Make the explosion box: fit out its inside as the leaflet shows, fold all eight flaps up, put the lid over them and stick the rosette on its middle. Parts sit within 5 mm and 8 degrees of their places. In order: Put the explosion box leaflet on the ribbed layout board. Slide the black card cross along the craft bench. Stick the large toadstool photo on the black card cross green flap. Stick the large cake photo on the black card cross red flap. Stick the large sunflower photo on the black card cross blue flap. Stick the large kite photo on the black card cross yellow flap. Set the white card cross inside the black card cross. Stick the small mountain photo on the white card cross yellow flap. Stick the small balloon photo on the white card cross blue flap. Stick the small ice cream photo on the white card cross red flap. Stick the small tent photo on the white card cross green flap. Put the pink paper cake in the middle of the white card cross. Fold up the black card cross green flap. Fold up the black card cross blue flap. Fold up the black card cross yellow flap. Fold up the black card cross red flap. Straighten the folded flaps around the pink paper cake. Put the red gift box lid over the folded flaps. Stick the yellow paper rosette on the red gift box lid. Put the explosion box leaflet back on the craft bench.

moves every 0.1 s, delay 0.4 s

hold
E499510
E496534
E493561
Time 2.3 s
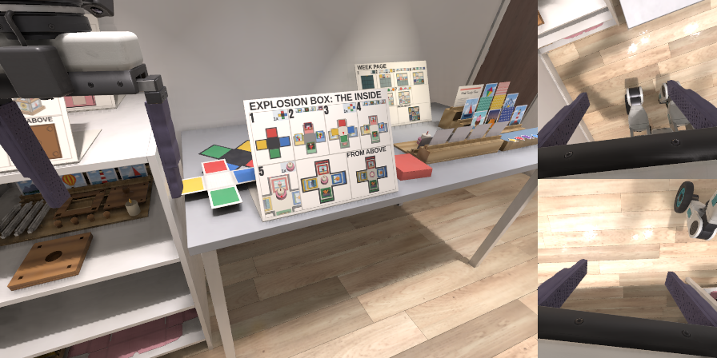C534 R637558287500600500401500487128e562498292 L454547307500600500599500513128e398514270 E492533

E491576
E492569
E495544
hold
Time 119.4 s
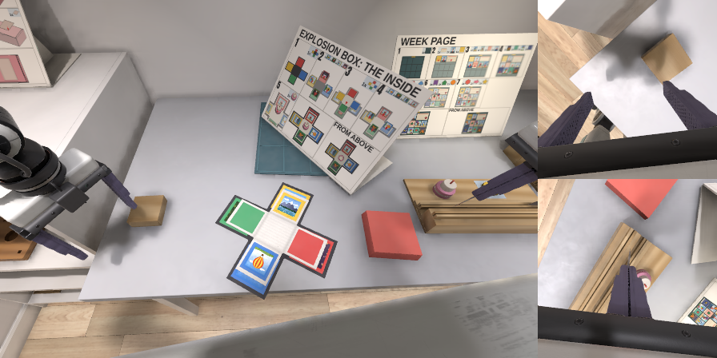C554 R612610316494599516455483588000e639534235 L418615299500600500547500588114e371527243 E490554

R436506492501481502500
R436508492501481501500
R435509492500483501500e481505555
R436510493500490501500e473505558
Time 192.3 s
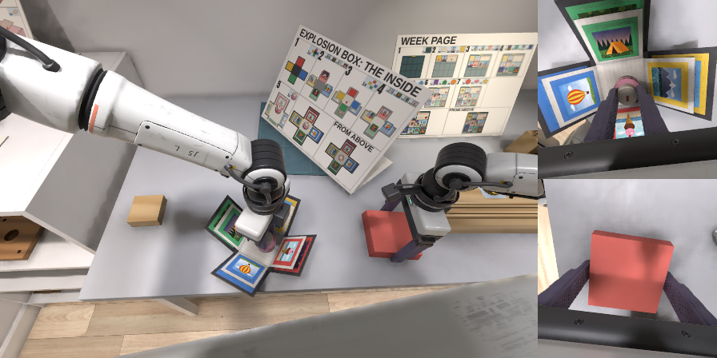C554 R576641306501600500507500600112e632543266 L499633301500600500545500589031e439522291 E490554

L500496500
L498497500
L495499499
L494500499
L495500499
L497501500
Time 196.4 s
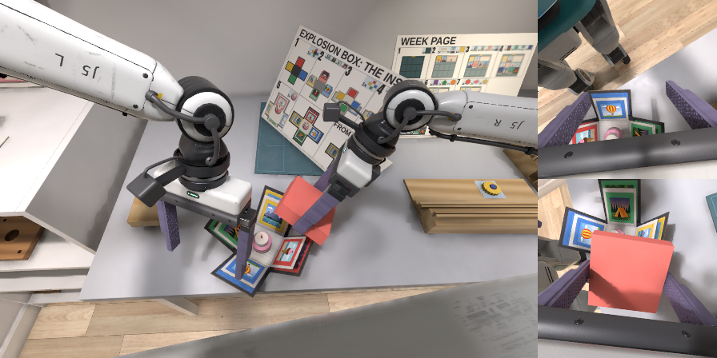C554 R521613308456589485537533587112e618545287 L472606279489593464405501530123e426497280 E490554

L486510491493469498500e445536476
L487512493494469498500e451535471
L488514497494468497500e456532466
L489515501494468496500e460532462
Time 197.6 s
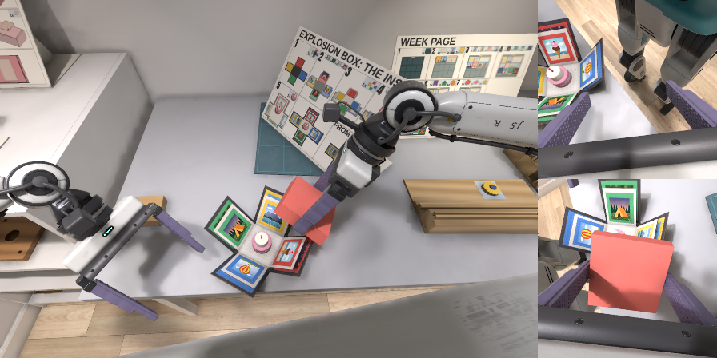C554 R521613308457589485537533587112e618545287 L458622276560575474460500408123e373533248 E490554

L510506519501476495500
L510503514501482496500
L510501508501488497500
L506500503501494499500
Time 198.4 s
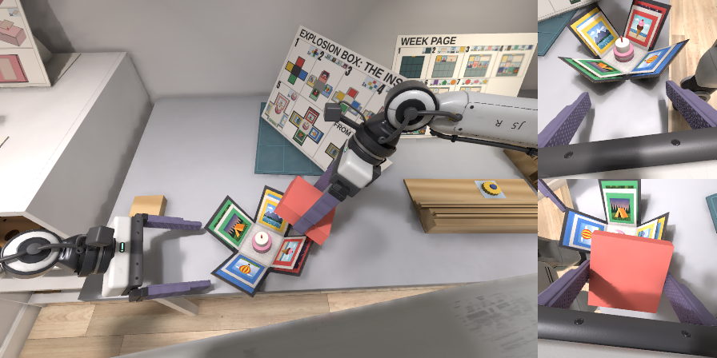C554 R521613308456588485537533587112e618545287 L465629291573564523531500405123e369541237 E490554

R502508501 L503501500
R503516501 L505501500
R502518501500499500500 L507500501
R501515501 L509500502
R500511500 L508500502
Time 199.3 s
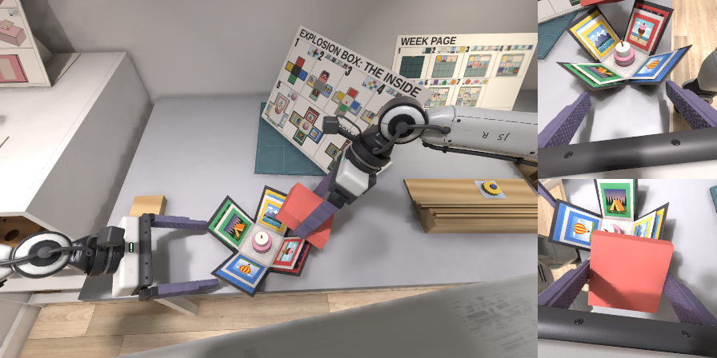C554 R521620309456588484536533587112e618548286 L469629291573564524531500405123e370540242 E490554

R483491495 L507499502500500500472
R482489494 L508496503
R481488494 L509494503500500500470
R480488493 L509494503
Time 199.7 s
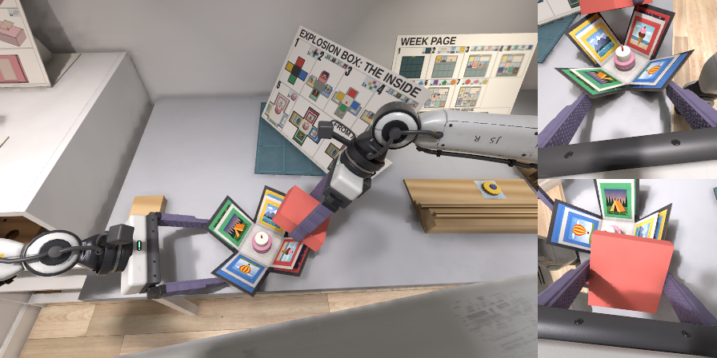C554 R519622308456589485536533587112e617548288 L472629292573564524531500405123e372539246 E490554

R479489493 L509495503500500500481
R479490494 L510496504
R481491494 L510498504500500500490
R483493494 L509499503500500500490
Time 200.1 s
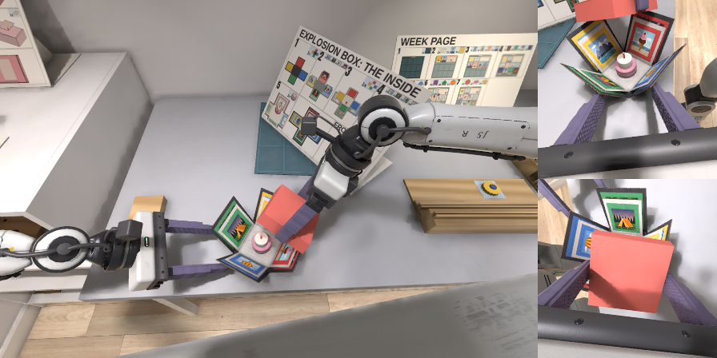C554 R511617305456589485537533587112e612548292 L476628293573564524531500405077e375536252 E490554

R486495495 L508499502500500500490
R489497496 L506500502500500500490
R492499496500500499500 L504501501500500500497
R494504497502500494500 L503502500
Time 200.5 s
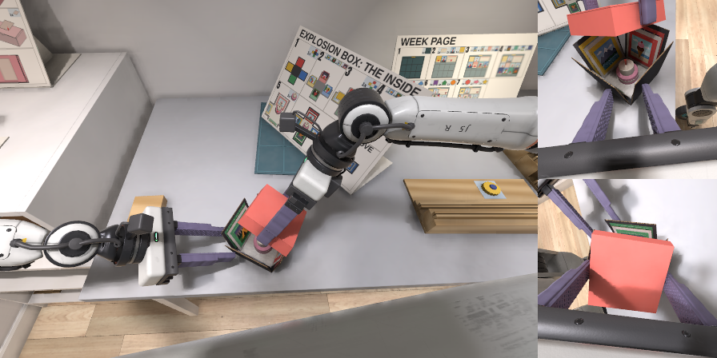C554 R502613302456589485536533587112e606548297 L480626295573564524532500405048e378532258 E490554

R495509498504500488500
R496510499505500485500 L500501500
R497509499505500485500
R498509500506500485500
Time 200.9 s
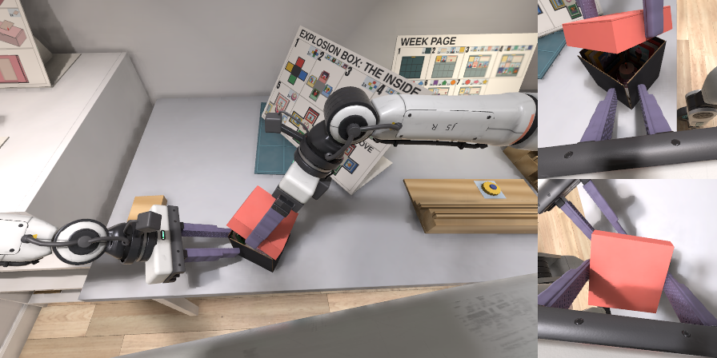C554 R498612301458590485537532587112e602548300 L482626296573564524532500405035e381531261 E490554

R500510500506500485500e462489513
R500510500505500485500e461492510
R501509501504500486500e465495507 L499501499500500500540
R501507501503500492500 L495502498500500500540
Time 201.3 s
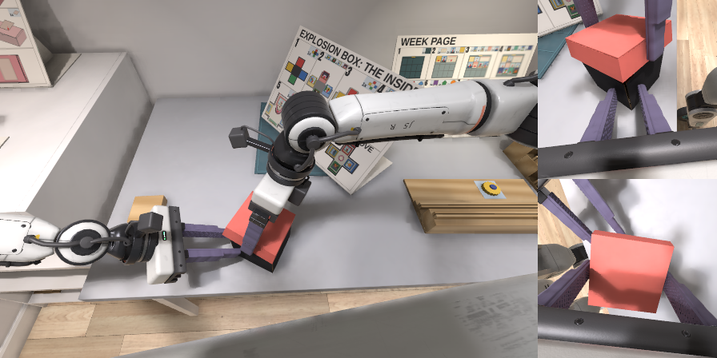C554 R496616300479597492543517589112e588545307 L482627296573564524532500405035e382532262 E490554

R502506500 L488503496500500500540
R501505500 L480502494500500500540
R500505499500500500500 L472501492500500500540
R500505499 L467500490500500500540
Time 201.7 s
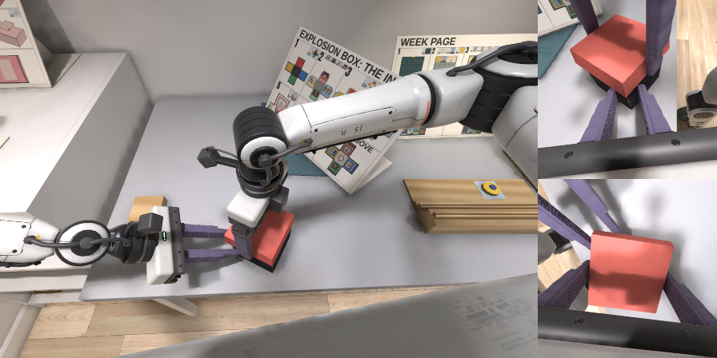C554 R497621300500600499544501590112e572542312 L482627295572565524531500405035e381532262 E490554

R500505499 L469500489500500500527
R500504500 L481500492e489509469
hold
hold
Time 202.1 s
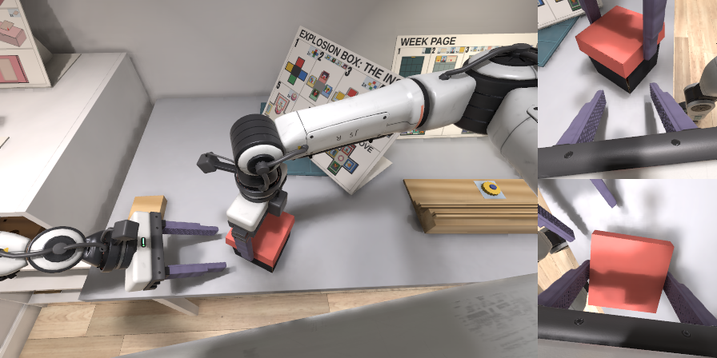C554 R497623300500600500544500590112e570543312 L472628293572565524532500405075e374536250 E490554

hold
hold
hold
R500502500 L496492499
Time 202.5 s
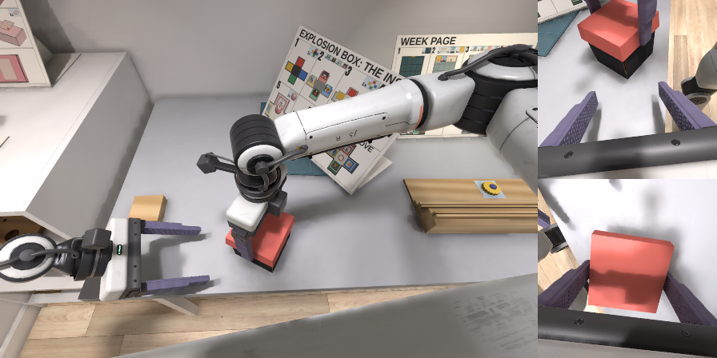C554 R497623300500600500544500590112e570543312 L465627290572565524532500405100e368539237 E490554

R501501500 L490483496e493499474
R503500500 L481479491e491501458
R507500501 L472479486e492498450
R511500501 L469480484
R515500501 L469483482
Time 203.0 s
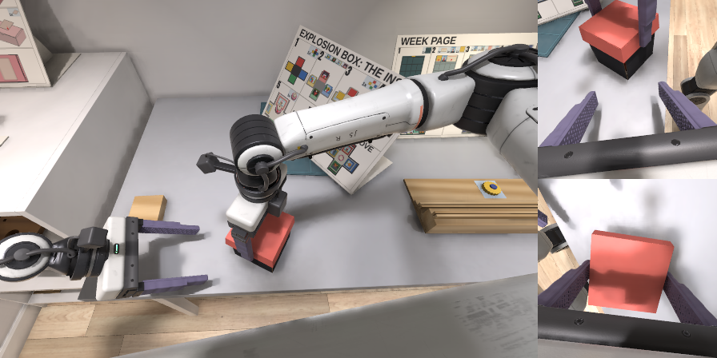C554 R497623300500600500544500590112e570543312 L464625289572565524532500405100e368538236 E490554

R520500502 L467486482
R524500501 L466488482
R526500501 L466488482
R526500502 L467487482
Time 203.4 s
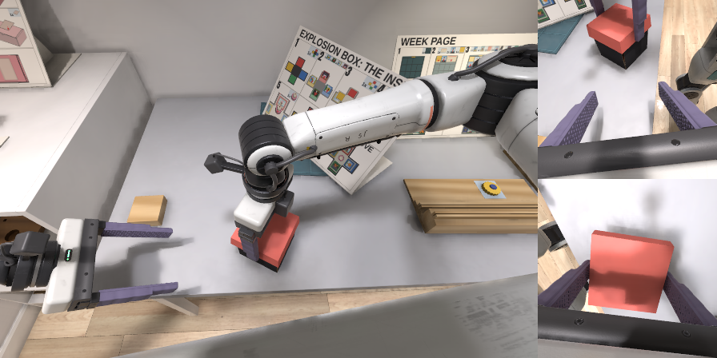C554 R500623300500600500544500590112e573543311 L452616283572565525532500405100e365538215 E490554

R526500502 L470487483
R526501501 L474488485
R525501500 L480490489
R526501501 L486491493e506504487
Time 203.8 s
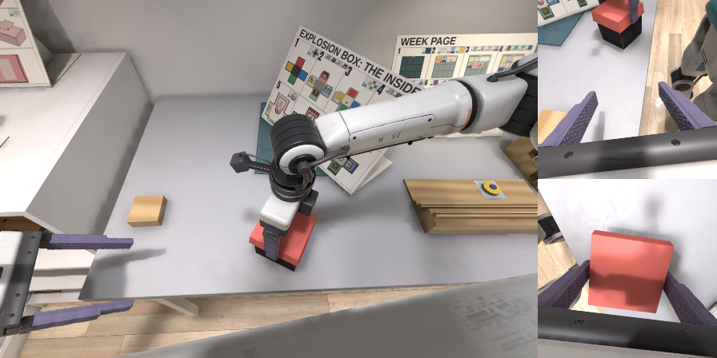C554 R511623301500600500544500590112e583542309 L437611275572565525532500405100e367537195 E490554

R527501501 L493495496
R527500501
R526500501
R525501502e521495485
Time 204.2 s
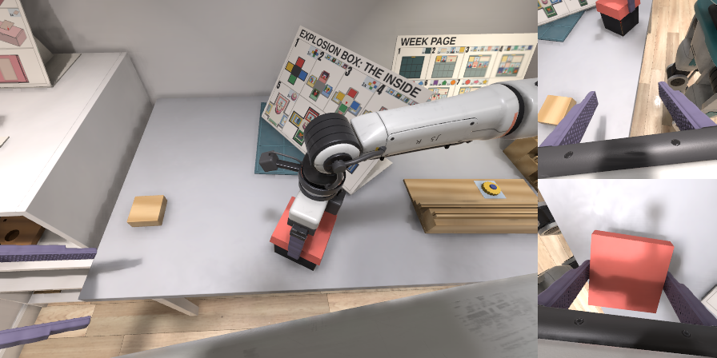C554 R522623301500600500544500590112e595542305 L427606269572565525532500405100e371536183 E490554

R525501501
R525501501
R526501501
R526501502
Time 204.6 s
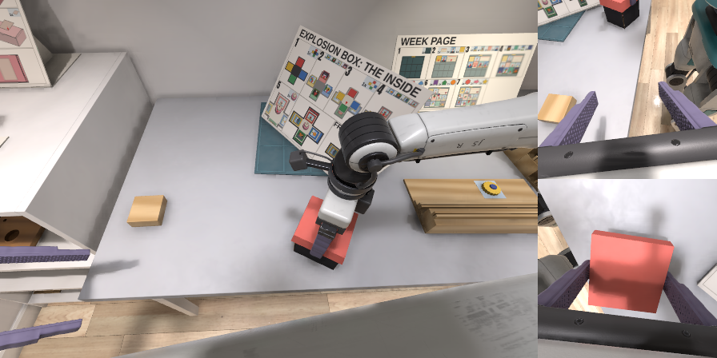C554 R533623302500600500544500590112e606540298 L426605268572565524532500405100e372537181 E490554

R526501502
R526501502
R527501502
R527501502
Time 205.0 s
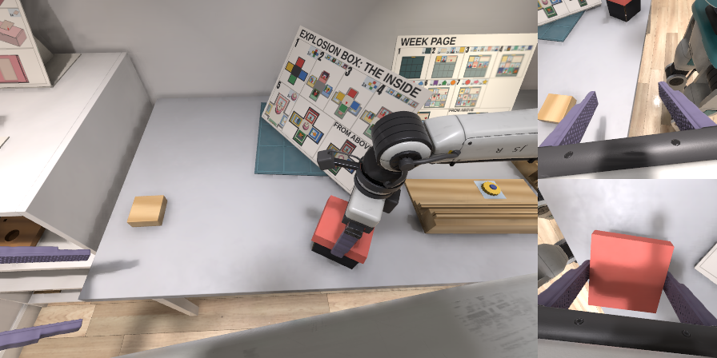C554 R545623302500600500544500590112e616539290 L426605268572565524532500405100e372537181 E490554

R526501502
R526500501
R526500502
R525501502
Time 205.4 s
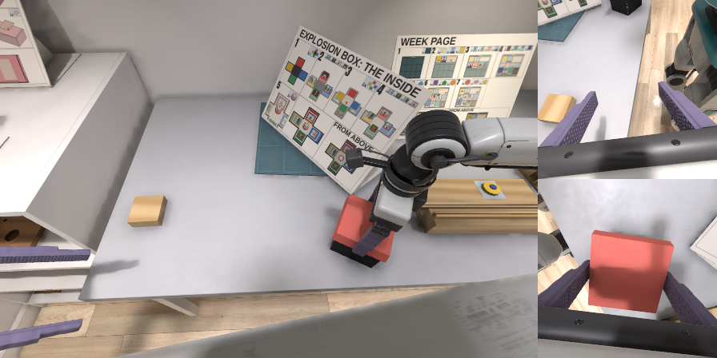C554 R556623303500600500544500590112e624538280 L426605268572565524532500405100e372537181 E490554

R521501502
R517501502
R512501502
R508501501
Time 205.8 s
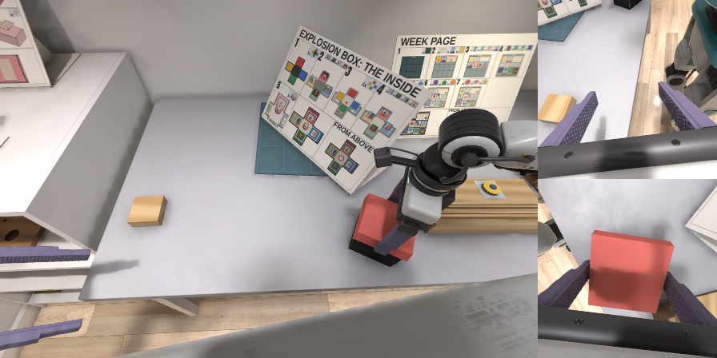C554 R567623304500600500544500590112e631537270 L426605268572565524532500405100e372537181 E490554

R504501500
hold
hold
hold
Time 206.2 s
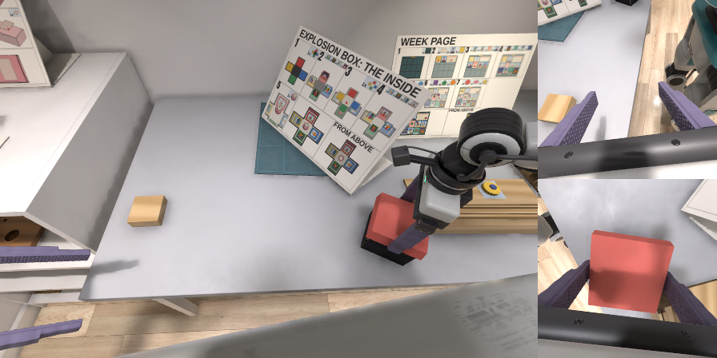C554 R574623304500600500544500590112e634537264 L426605269572565524532500405100e372537181 E490554

hold
R501501500
R501501500500500499516
hold
R500500500
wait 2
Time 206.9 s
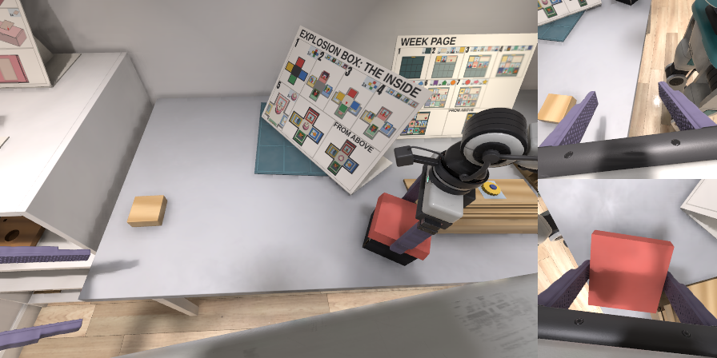C554 R575623304500600500545500590112e634537262 L426605269572565524532500405100e372537181 E490554

hold
hold
hold
R500492500
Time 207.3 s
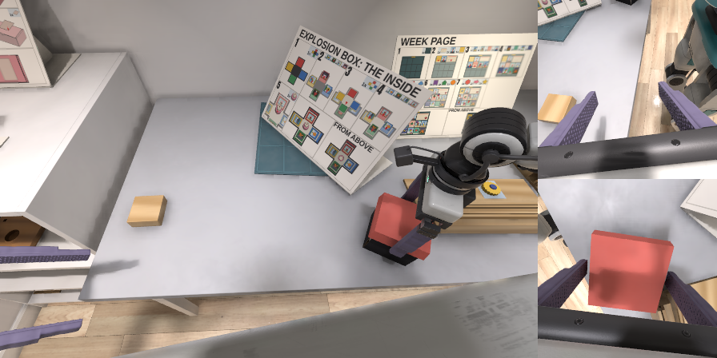C554 R575623304501600500545500589128e634537262 L426605268572565524532500405100e372537181 E490554

R500484501500500500460
R504476502500502501460
R511473505500505500460
R528481512500511500500
R544491519500517500500
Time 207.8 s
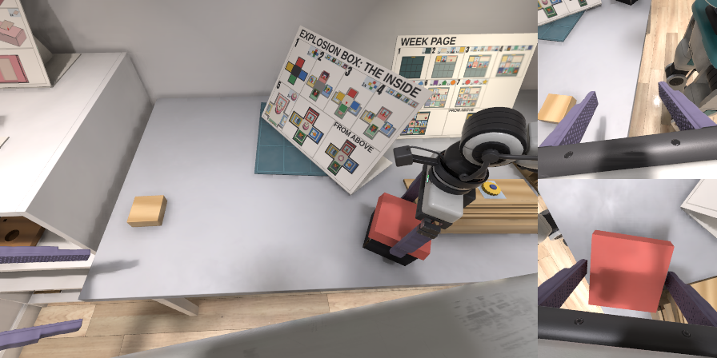C554 R575622304501600500545500590128e634537262 L426605268572565524532500405100e372537181 E490554

R552498522500520500460
R555502523500520500465
R555505523500520500500
R554508523500520499500
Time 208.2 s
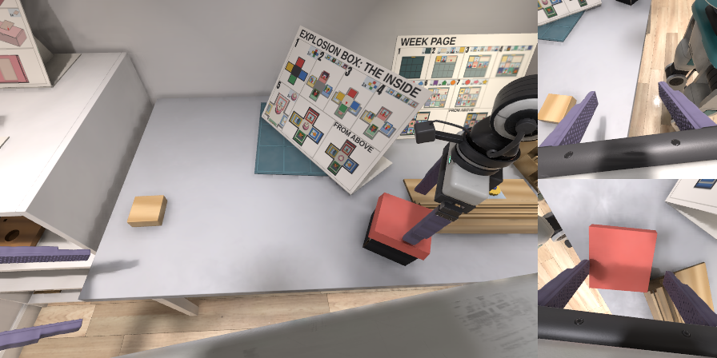C554 R581612307501600500552500585110e636535257 L426605269572565524532500405100e372537181 E490554

R554509524501520499500
R554509525501520499500
R553510525501520499500
R553512524500520499500
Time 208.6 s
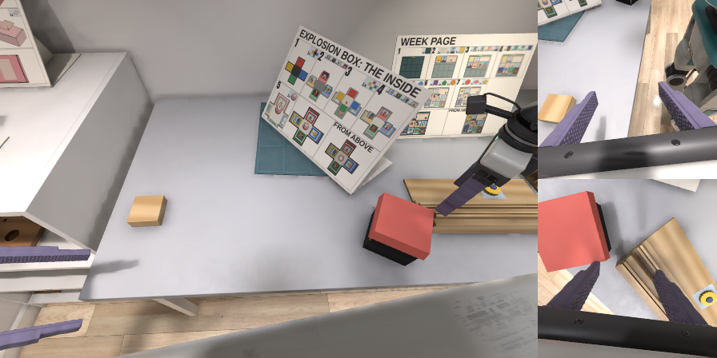C554 R604612317499600499575501566081e637535251 L426605269572565524532500405100e372537181 E490554

R553514523500520499500
R551516523501519499500e491501528
R545518521501518498500e489502531
R538519519501515498500e486505532 L500500500
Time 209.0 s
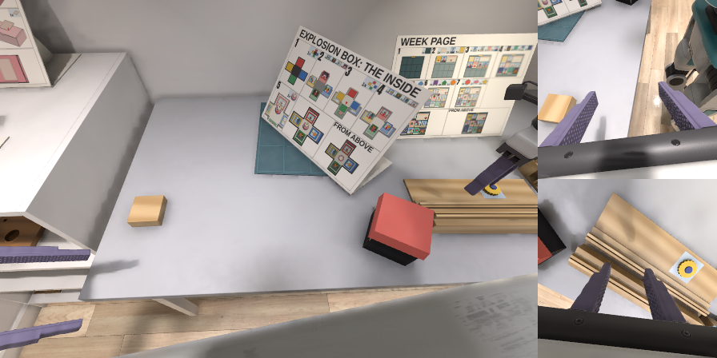C554 R627616327499600499592501540054e637535254 L426605269572565524532500405100e372537181 E490554

R526519513501511498500
R515516507501507498500
R507511503
hold
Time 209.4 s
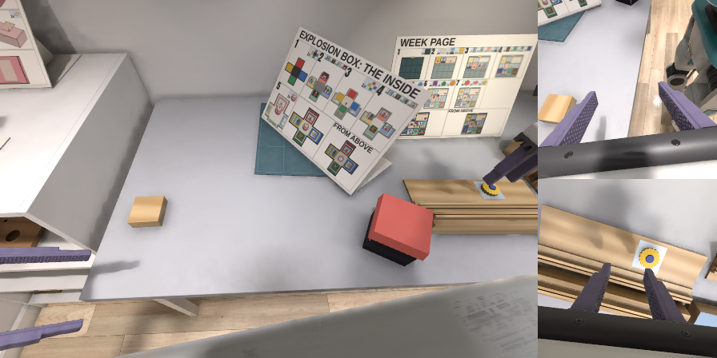C554 R649623337499600499599501512054e632537266 L426605269572565524532500405100e372537181 E490554

R500500501500500500500
hold
hold
R500508500
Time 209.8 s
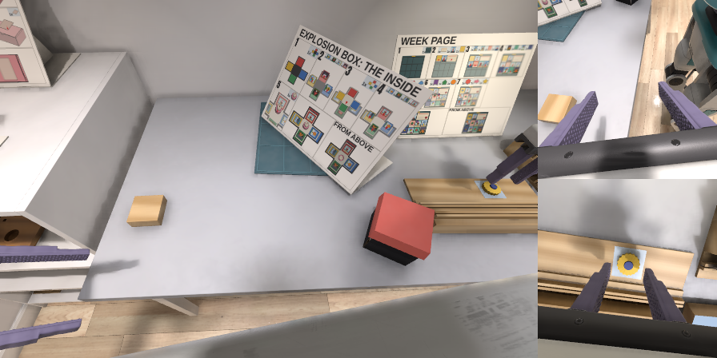C554 R657629340500600500600500500054e628539274 L426604268572565524532500405100e372537181 E490554

R501515500
R502519500
R501519500
R500515500
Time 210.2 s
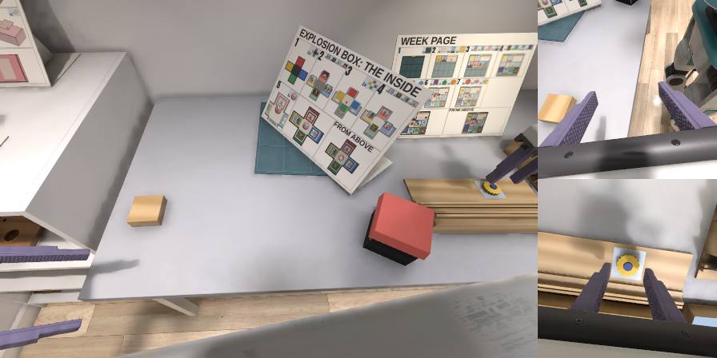C554 R657629340500600500600500500054e628539275 L426604268572565524532500405100e372537181 E490554

R499509501
R500504500
hold
hold
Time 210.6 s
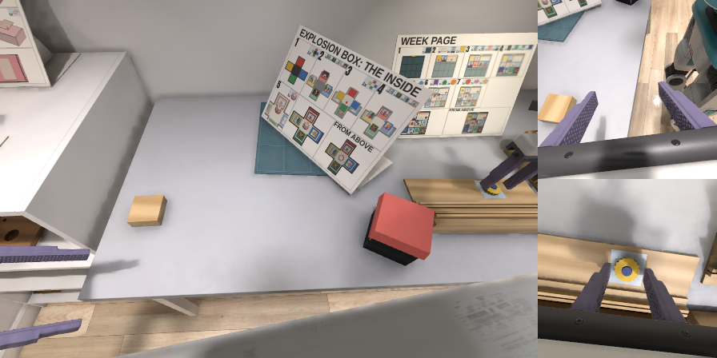C554 R657636340500600500600500500054e626543277 L426604268572565524532500405100e372537181 E490554

R500500500500500500480
hold
hold
hold
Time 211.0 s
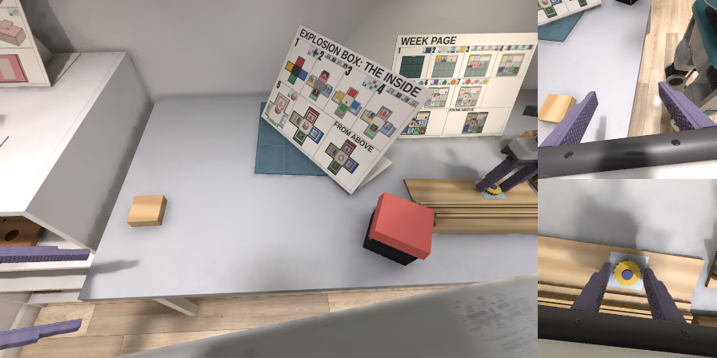C554 R657639340500600500600500500054e625544278 L426604268572565524532500405100e372537181 E490554

hold
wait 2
R500500500500500500504
hold
hold
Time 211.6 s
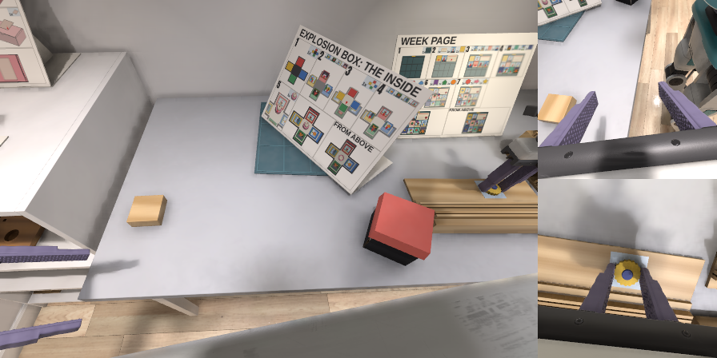C554 R657639340500600500600500500041e625544278 L426604268572565524532500405100e372537181 E490554

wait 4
R500494500
R498487499500499500500
R487478495500490500500
R475472490500480500500
R465471485500474500500
R457473481499470501500
R453476480499468501500
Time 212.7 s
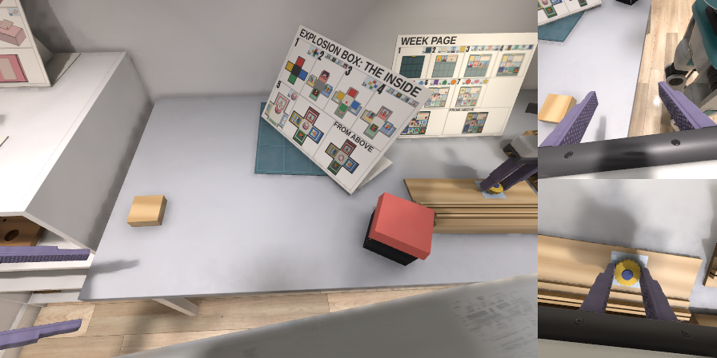C554 R657636340500600500600500501041e626542276 L426604268572565524532500405100e372537181 E490554

R451480479499468501500
R450482478499468501500
R449483478499467501500
R448484478499467501500
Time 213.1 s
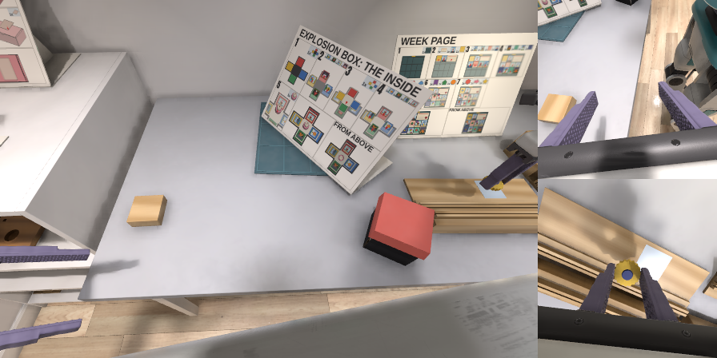C554 R643624334501600501593499537041e634536262 L426604268572565524532500405100e372537181 E490554

R447485477498468501500
R448486477498468500500
R448487478499467500500
R448488478499467501500
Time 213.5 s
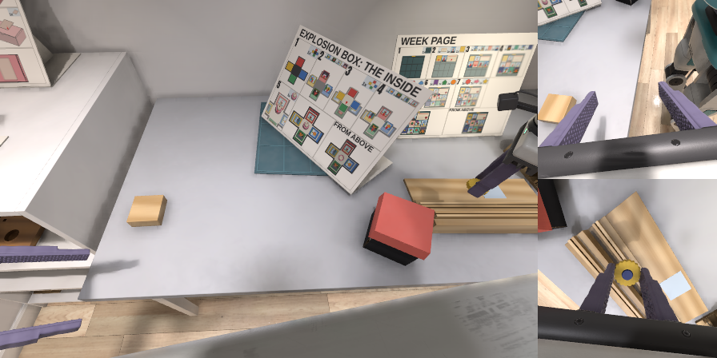C554 R621616325501600501565498576041e637535252 L426604268572565524532500405100e372537181 E490554

R448489478498468501500
R451494480498470501500
R456500482499473501500
R470506487499481501500
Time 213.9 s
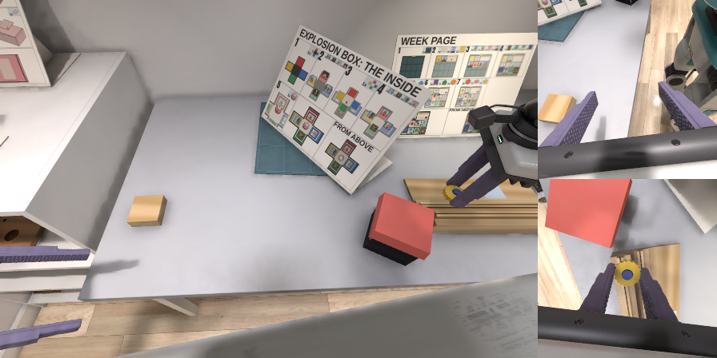C554 R599609315502600502521498598041e637535251 L426604268572565524532500405100e372537181 E490554

R486511493499491501500e498499509
R496511497499497501500e500498503
hold
hold
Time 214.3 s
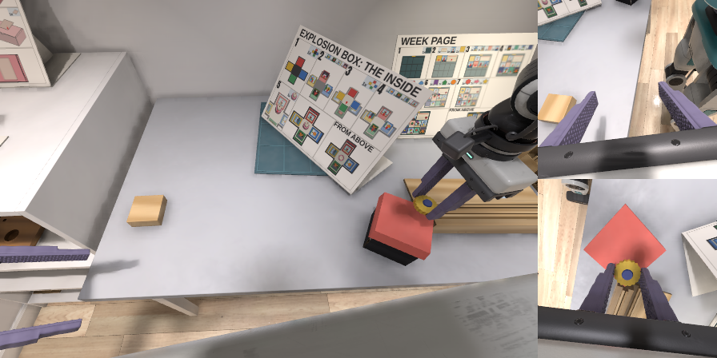C554 R578606307501600501477499597041e635535258 L426604268572565524532500405100e372537181 E490554

hold
R500505500
R500510499
R500510499
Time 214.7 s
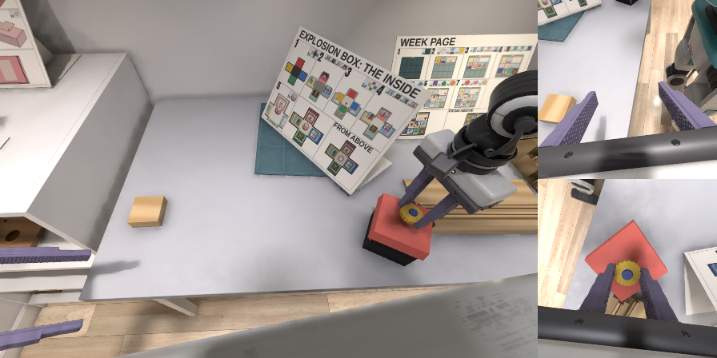C554 R575611305500600500468500595041e635535260 L426605268572565524532500405100e372537181 E490554

R500507500
R500505500
R500504500
R499503500
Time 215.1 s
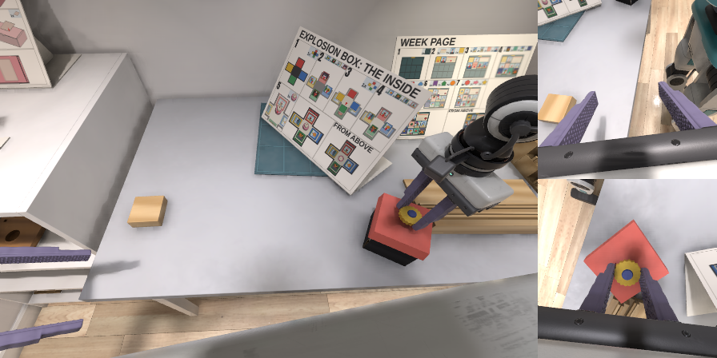C554 R575613305500600500469500595041e635536260 L426605268572565524532500405100e372537181 E490554

R499502500
R500502500
hold
R501502500
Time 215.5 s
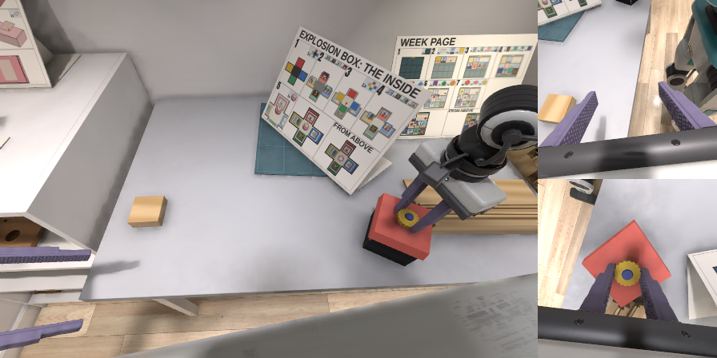C554 R575615305500600500469500595041e635536261 L426605268572565524532500405100e372537181 E490554

R500502500
R500503500
R500504501
hold
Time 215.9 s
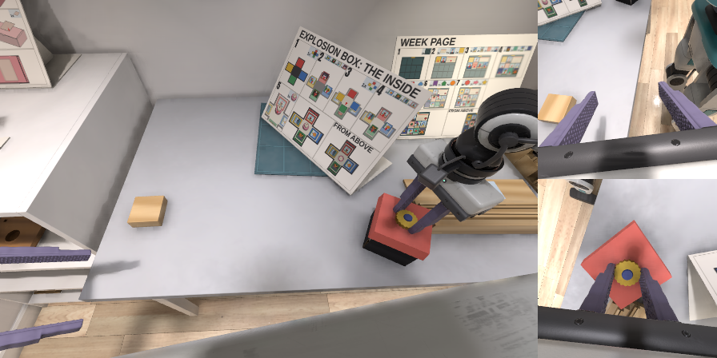C554 R575616305500600500469500595041e634536261 L426605268572565524532500405100e372537181 E490554

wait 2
R500500501 L500499501
hold
R500501500
hold
R500500500 L500499500
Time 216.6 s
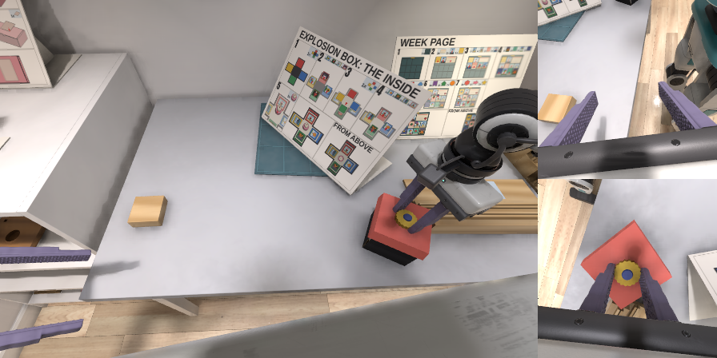C554 R575616305500600500469500595041e634536262 L426605269572565524532500405100e372537182 E490554

hold
hold
hold
hold
